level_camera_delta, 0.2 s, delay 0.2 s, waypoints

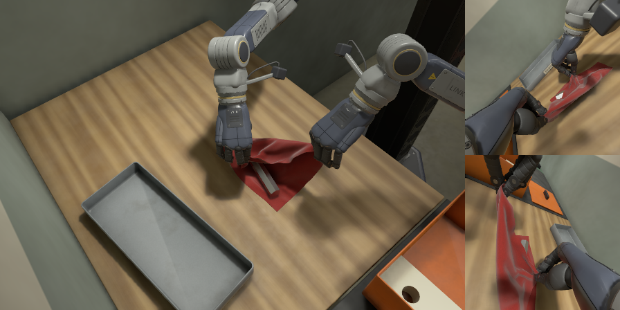R -9 696 494, 0 100 0, 5 0 -100, 0, tips 16 41 125, 21 52 126, 7 48 126, -13 47 121, -28 49 110. L 158 628 447, 0 100 0, 85 0 52, 0, tips 14 -47 123, 23 -52 126, 3 -43 123, -12 -47 122, -27 -49 109. Base. Camera 1574, -4 81 58, 100 5 0

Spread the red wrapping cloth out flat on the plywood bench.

R500463547500512500500t504536481i498478489m498489494r500500500l500501499 L513503510500499500500t505471483i495523490m501505497r499499500l500500500 B500500500
